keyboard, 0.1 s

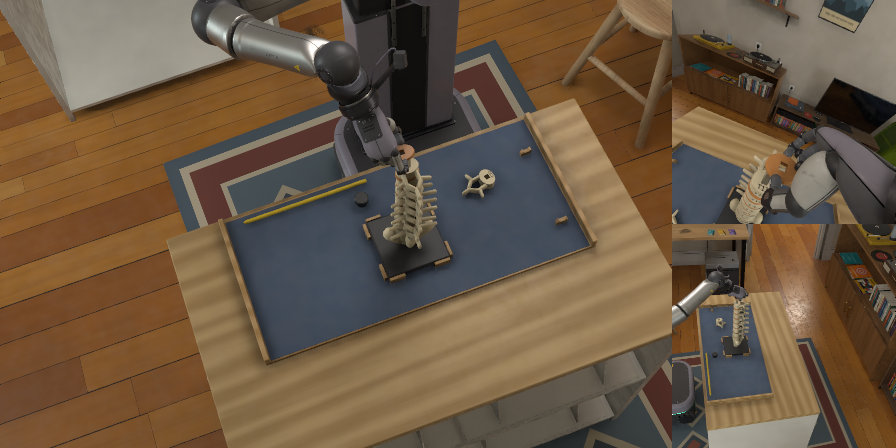R 16 1316 752, 42 90 13, 14 7 -99, 15, tips 14 20 91, 14 58 92, 5 38 53, -8 37 47. Base. Camera 2475, -7 90 43, 100 7 0

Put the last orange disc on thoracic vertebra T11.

> d2 w1 q1 x15
